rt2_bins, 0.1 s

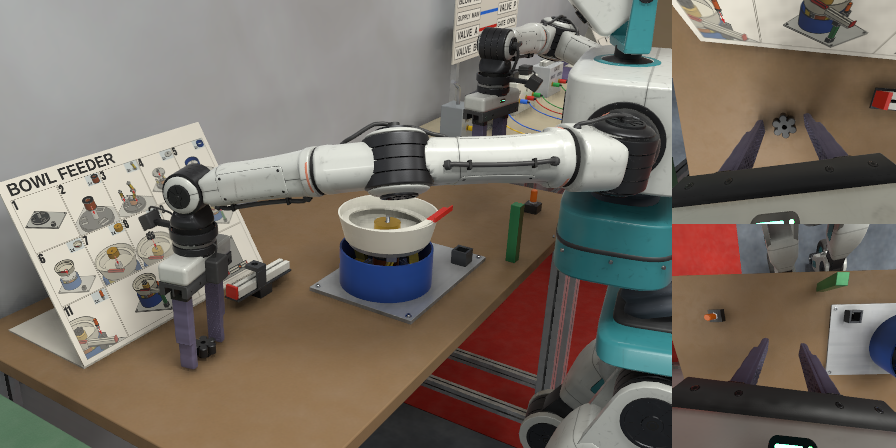R 320 -180 138, 0 0 -100, 34 94 0, 55. L 591 469 16, 0 0 -100, 6 -100 0, 70. Base. Camera -3 1279 640, 38 -84 -39, -91 -42 0

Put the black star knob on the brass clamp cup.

0 128 128 128 128 128 128 146 128 128 128 128 128 128 194 128 128 128
